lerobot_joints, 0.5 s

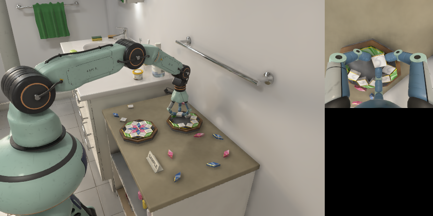R joints -19 77 43 -2 56 22, 640 222 28, 0 0 -100, 100 -4 0, 35, tips 0 -28 132, 21 12 132, -22 12 133. Torso joints 319. Base. Camera 73 -761 732, 37 78 -51, 90 -43 -1
{"j1.pos": -18.8, "j2.pos": 76.8, "j3.pos": 42.8, "j4.pos": -1.9, "j5.pos": 56.3, "j6.pos": 22.2, "grip.pos": 25, "thumb_x.pos": 0.0, "thumb_y.pos": -27.5, "thumb_z.pos": 131.7, "index_x.pos": 21.2, "index_y.pos": 11.6, "index_z.pos": 132.2, "middle_x.pos": -22.2, "middle_y.pos": 12.1, "middle_z.pos": 132.6, "t1.pos": 318.7, "forward.pos": 0.0, "left.pos": 0.0, "turn_left.pos": 0.0}

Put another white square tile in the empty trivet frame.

{"j1.pos": -20.9, "j2.pos": 69.0, "j3.pos": 57.2, "j4.pos": -2.2, "j5.pos": 49.7, "j6.pos": 17.0, "grip.pos": 31, "thumb_x.pos": 0.0, "thumb_y.pos": -30.0, "thumb_z.pos": 132.6, "index_x.pos": 25.9, "index_y.pos": 15.0, "index_z.pos": 132.2, "middle_x.pos": -26.1, "middle_y.pos": 14.7, "middle_z.pos": 132.5, "t1.pos": 318.7, "forward.pos": 0.0, "left.pos": 0.0, "turn_left.pos": 0.0}
